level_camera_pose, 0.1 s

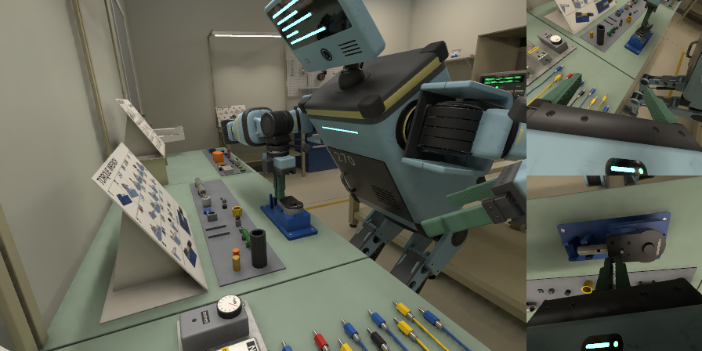R 33 284 750, 0 100 1, 45 1 -89, 6. L 253 173 352, -57 58 59, 72 0 69, 110. Base. Camera 368, -2 28 96, 100 6 0
R508571437500600501545501411006 L563543338443558559572500569110 B500500500

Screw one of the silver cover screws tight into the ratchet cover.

R508571438499600501509501400000
